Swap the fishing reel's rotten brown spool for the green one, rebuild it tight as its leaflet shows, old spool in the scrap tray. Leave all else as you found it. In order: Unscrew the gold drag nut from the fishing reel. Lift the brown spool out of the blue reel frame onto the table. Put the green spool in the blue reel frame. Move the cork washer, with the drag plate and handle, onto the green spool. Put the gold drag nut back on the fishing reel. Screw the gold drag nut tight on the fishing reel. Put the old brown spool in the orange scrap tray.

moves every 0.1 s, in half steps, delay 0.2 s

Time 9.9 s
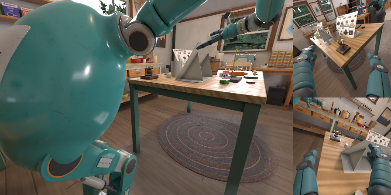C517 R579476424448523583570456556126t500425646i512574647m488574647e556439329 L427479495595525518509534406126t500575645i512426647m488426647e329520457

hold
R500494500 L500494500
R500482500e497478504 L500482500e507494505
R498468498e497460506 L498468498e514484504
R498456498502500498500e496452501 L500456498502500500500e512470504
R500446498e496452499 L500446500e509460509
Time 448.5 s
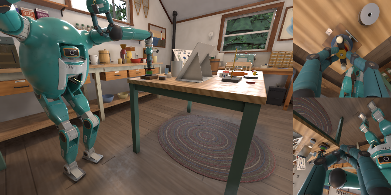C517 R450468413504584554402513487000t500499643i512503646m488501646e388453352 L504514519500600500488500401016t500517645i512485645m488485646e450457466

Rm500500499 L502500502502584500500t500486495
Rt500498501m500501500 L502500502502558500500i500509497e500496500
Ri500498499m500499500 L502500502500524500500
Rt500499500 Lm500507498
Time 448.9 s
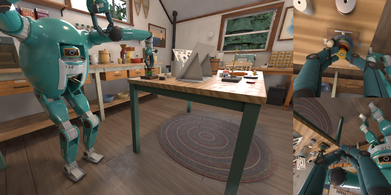C517 R450468413504584554402513487000t500500643i512503646m488502645e388453352 L504514519500600500433500425015t500517645i512484645m488485645e451459466

L504500503t500491497i500505499m500505499
Lt500493497i500503499m500503499
Rt500501500i500498500 Lt500494498i500502500m500502499
Rt500502499 Lt500496499i500500501m500499500
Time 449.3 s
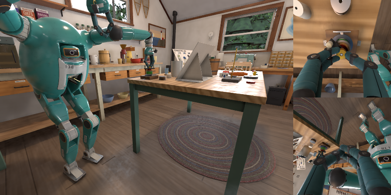C517 R450468413504584554402513487000t500498644i512502646m488502645e388453352 L504514519500600500430499429010t500515644i512487645m488488645e451458466

Rt500501500 Lt500497499i500499500
Rt500499500i500500499m500501500 Lt500498500i500498501m500498501
Ri500501500 Lm500499501
Lt500498500
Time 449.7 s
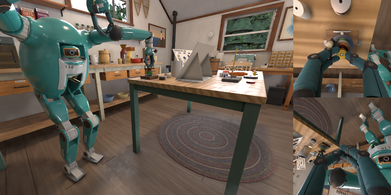C517 R450468413504584554402513487000t500498644i512502646m488502646e388453352 L504514519500600500430500429012t500516645i512487645m488487645e451458466

Rt500502499i500499499m500498499
Rt500503499i500497499 L502500500500510500500t500498499
Rm500497499 L502500500500534500500m500499500
L502502500502552500500t500498499
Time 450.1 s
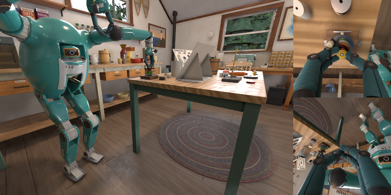C517 R450468413504584554402513487000t500498644i512502645m488502645e388453352 L504514519500600500429500430015t500517646i512485646m488486646e451458466

Rt500499500i500500501m500499500 L502504500502558500500
Rt500498501i500502501m500501501 L504504501500560500500t500496499m500501499
Rm500502501 L504504501500560500500t500493498i500503499m500504499
L502504500502552500500t500492498i500504499m500505499
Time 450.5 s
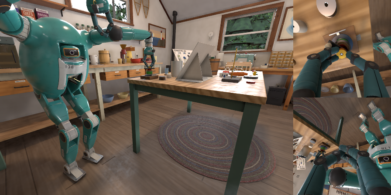C517 R450468413504584554402513487000t500499644i512500646m488500645e388453352 L504514519500600500408500460016t500518645i512485646m488484646e451458466

L502506500502528500500t500492498m500505499
L502506500500508500500i500502499
Lt500497500i500501500m500501500
Li500499500
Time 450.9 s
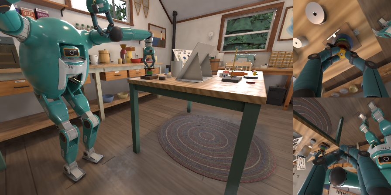C517 R450468413504584554402513487000t500498644i512503646m488502646e388453352 L504513519500600500401500488011t500515644i512487646m488487646e451459466

L504506501t500498500
Lt500498500m500500499
Lt500499500m500499500
Lt500499500
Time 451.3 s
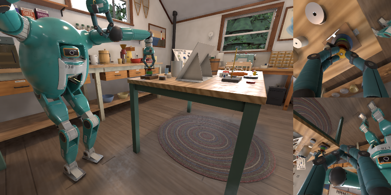C517 R450468413504584554402513487000t500497645i512503646m488503646e388453352 L504513519500600500401500488013t500516645i512485646m488486646e451459466

hold
hold
Li500499500
hold
hold
Li500501500
Lt500496499m500501500
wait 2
Lt500497499
hold
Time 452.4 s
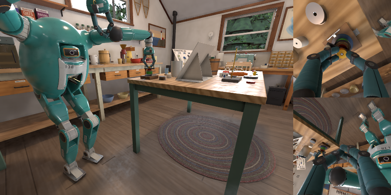C517 R450468413504584554402513487000t500497645i512503646m488503646e388453352 L504514519500600500401500488015t500518645i512485646m488486646e451459466

hold
Lm500499500
Lm500500499
hold
L502502500t500497499i500499500m500499500
L502498500t500501500i500496501m500496501
L502498500500494500500t500505500i500493501m500493501
L502500500500482500500t500506500i500492500m500493500e500492500
L502502500500466500500i500494500m500494500
L500504500500454500500m500497500
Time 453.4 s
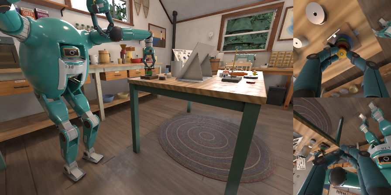C517 R450468413504584554402513487000t500497645i512503646m488503646e388453352 L504513519500600500401500487020t500520645i512483646m488483646e451459466

L500506500498440500500i500496501
L502506498498428500500
L502502498498420500500e502494500
L500500500498418500500
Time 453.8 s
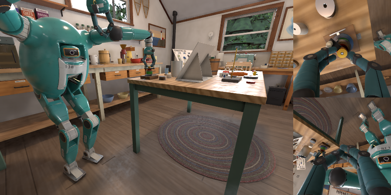C517 R450468413504584554402513487000t500497645i512503646m488503646e388453352 L504513519501600500411501454029t500524645i512478646m488477646e451459466

L498500500498418500500
Ri500499499 L500500500498418500500
Rm500498499 L500502500500426500500e498494500
Rt500501499i500498499 L500500500500436500500
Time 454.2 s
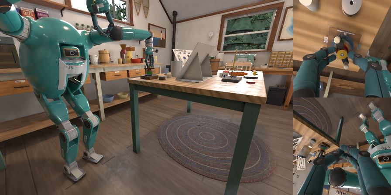C517 R450468413504584554402513487000t500497645i512503646m488503646e389453352 L505514519500600500454500411030t500524645i512477646m488477646e451458466

Rt500502499 L500500500500450498500
Ri500497499 L500504500500464500500
Rt500503499m500497499 L500500500498478500500
hold
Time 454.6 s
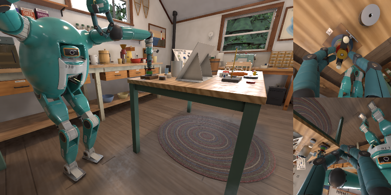C517 R450468413504584554402513487000t500497645i512503646m488503646e388453352 L505514519500600500502500400030t500524645i512477646m488477646e451458466

L500500500
Rt500502499i500498499m500498499 Li500501500
Rt500501499 Lt500495500i500505500m500504500
hold
Rt500502499 Li500505500m500505500
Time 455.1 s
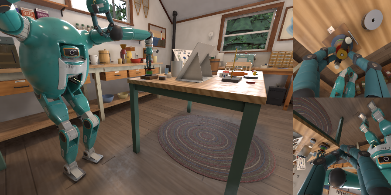C517 R450468413504584554402513487000t500497645i512503646m488503646e388453352 L505514519500600500512500401030t500524645i512477646m488477646e451458466

Rt500504499i500497499m500497499 Li500501500m500501500
Rt500504498 Lt500497499i500502500m500502500
Rt500503499 Lt500492497i500504498m500504498
Rt500501499i500498499m500498499 Lt500488495i500508497m500508497
hold
Lt500488496i500507498m500508498
